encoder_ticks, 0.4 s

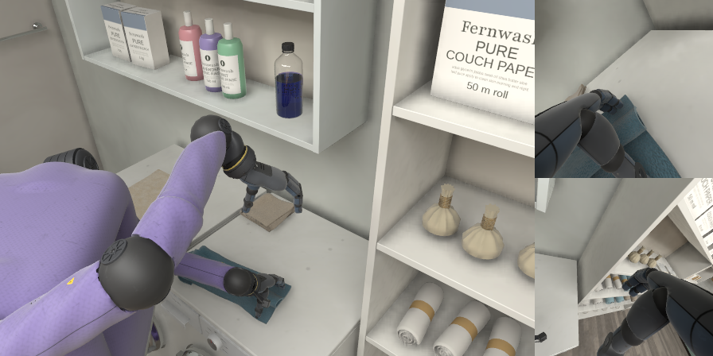R joints 119 -1 -91 76 -99 87 -103, 490 72 510, 0 0 -100, 100 0 0, 83, tips 17 -11 104, 26 92 107, 7 92 107. L joints 16 12 -30 85 -23 -86 85, 469 256 15, 4 4 -100, -57 -82 -6, 83, tips 18 20 100, 26 -102 103, 7 -102 103. Torso joints 498. Camera 478 -628 1062, 1 82 -57, 100 -4 -5
3407,2035,1017,2912,924,3043,880,83,17,-11,104,26,92,107,7,92,107,2227,2186,1705,3011,1792,1071,3011,83,18,20,100,26,-102,103,7,-102,103,498

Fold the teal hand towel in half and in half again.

3407,2035,1017,2912,924,3043,880,83,17,-11,104,26,92,107,7,92,107,2230,2189,1709,3005,1794,1077,3009,60,18,-8,107,26,-72,107,7,-82,107,498
